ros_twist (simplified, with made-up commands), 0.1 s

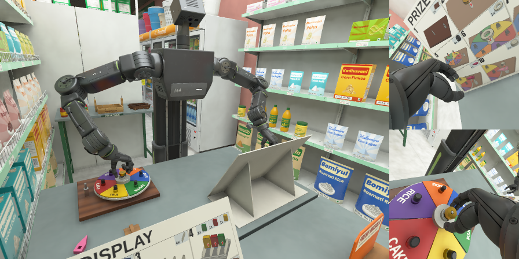R 185 -351 84, 2 -1 -100, -36 93 -1, 38, tips 13 14 104, 20 65 106, 5 65 106, -8 34 54, -18 32 49. L 379 319 122, 0 0 -100, -97 -26 0, 31, tips 13 -17 105, 20 -61 106, 6 -61 106, -9 -34 56, -18 -33 50. Base. Camera 970 -470 540, -81 49 -32, 50 86 3

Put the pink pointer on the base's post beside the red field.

right_twist: {linear: {x: 0.000, y: 0.000, z: 0.000}, angular: {x: 0.00, y: 0.00, z: 0.00}}
right_gripper: {position: 0.038}
right_thumb: {thumb_x: 0.000, thumb_y: 0.000, thumb_z: 0.000}
right_index: {index_x: 0.000, index_y: 0.000, index_z: 0.000}
right_middle: {middle_x: 0.000, middle_y: 0.000, middle_z: 0.000}
right_ring: {ring_x: 0.000, ring_y: 0.000, ring_z: 0.000}
right_little: {little_x: 0.000, little_y: 0.000, little_z: 0.000}
left_twist: {linear: {x: 0.000, y: 0.000, z: 0.000}, angular: {x: 0.00, y: 0.00, z: 0.00}}
left_gripper: {position: 0.031}
left_thumb: {thumb_x: 0.000, thumb_y: 0.000, thumb_z: 0.000}
left_index: {index_x: 0.000, index_y: 0.000, index_z: 0.000}
left_middle: {middle_x: 0.000, middle_y: 0.000, middle_z: 0.000}
left_ring: {ring_x: 0.000, ring_y: 0.000, ring_z: 0.000}
left_little: {little_x: 0.000, little_y: 0.000, little_z: 0.000}
cmd_vel: {linear: {x: 0.000, y: 0.000}, angular: {z: 0.00}}
